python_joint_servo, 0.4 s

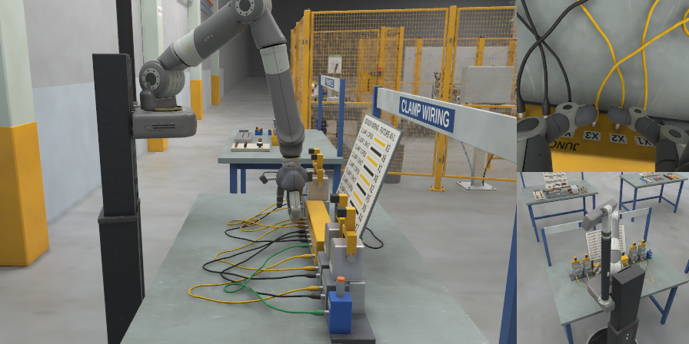R joints 35 50 5 118 -20 11 -101, 455 -230 922, 5 -1 -100, 13 99 -1, 12, tips 0 -19 158, 30 124 157, 0 16 160, -30 124 157. Torso joints 972. Base. Camera 60 -1640 1409, 19 96 -22, 98 -19 0
arm.servo_j([0.608, 0.881, 0.080, 2.054, -0.349, 0.196, -1.754])
arm.gripper.move(0.012)
arm.move_thumb(0.000, -0.019, 0.158)
arm.move_index(0.030, 0.124, 0.157)
arm.move_middle(0.000, 0.016, 0.160)
arm.move_ring(-0.030, 0.124, 0.157)
torso.move(0.972)
base.move(0.000, 0.000, 0.000)

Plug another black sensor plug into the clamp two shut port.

arm.servo_j([0.358, 0.798, 0.035, 2.173, -0.258, 0.157, -1.554])
arm.gripper.move(0.021)
arm.move_thumb(0.000, -0.023, 0.158)
arm.move_middle(0.000, 0.021, 0.160)
arm.move_ring(-0.030, 0.125, 0.157)
